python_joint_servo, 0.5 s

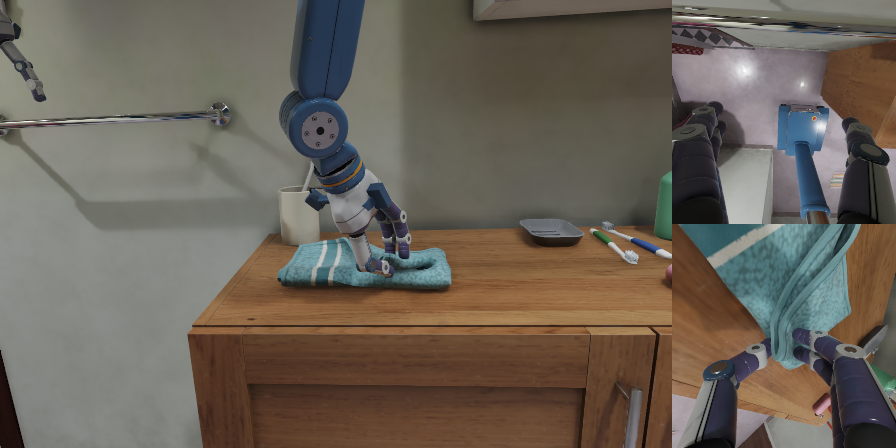R joints 118 38 112 -148 -38 137, 495 -455 46, 37 -37 -85, 78 -38 50, 16, tips 0 -16 146, 12 17 147, -12 18 147. L joints 132 0 66 0 -65 90, 658 225 307, 0 0 -100, 0 -100 0, 126, tips 0 75 145, 12 -74 147, -12 -74 147. Torso joints 822. Camera -153 -452 267, 96 11 -25, 10 -99 -5
right.servo_j([2.061, 0.668, 1.956, -2.580, -0.662, 2.390])
right.gripper.move(0.016)
right.move_thumb(0.000, -0.016, 0.146)
right.move_index(0.012, 0.017, 0.147)
right.move_middle(-0.012, 0.018, 0.147)
left.servo_j([2.299, 0.001, 1.149, 0.000, -1.132, 1.568])
left.gripper.move(0.126)
left.move_thumb(0.000, 0.075, 0.145)
left.move_index(0.012, -0.074, 0.147)
left.move_middle(-0.012, -0.074, 0.147)
torso.move(0.822)

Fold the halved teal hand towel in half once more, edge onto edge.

right.servo_j([2.055, 0.669, 1.971, -2.597, -0.677, 2.410])
right.gripper.move(0.000)
right.move_thumb(0.000, -0.007, 0.146)
right.move_index(0.012, 0.007, 0.147)
right.move_middle(-0.012, 0.009, 0.147)
left.servo_j([2.297, 0.001, 1.148, 0.000, -1.133, 1.568])
